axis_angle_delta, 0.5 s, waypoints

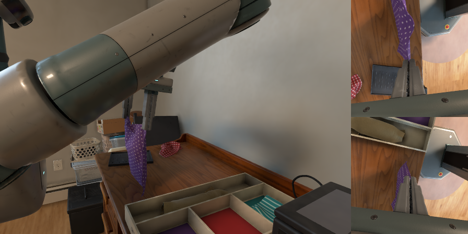R 422 19 270, -15 0 -99, -99 0 15, 2. L 422 235 270, -13 0 -99, -99 0 13, 2. Base. Camera 158 -584 423, 52 84 -18, 85 -52 2

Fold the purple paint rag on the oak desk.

right position: 0.1 -0.7 -0.2; rotation: -0.34 0.33 -0.88 0.1; gripper: 0.0
left position: 0.0 0.5 -0.2; rotation: 0.65 0.51 -0.57 0.1; gripper: 0.0
base: 0.0 0.0 0.0
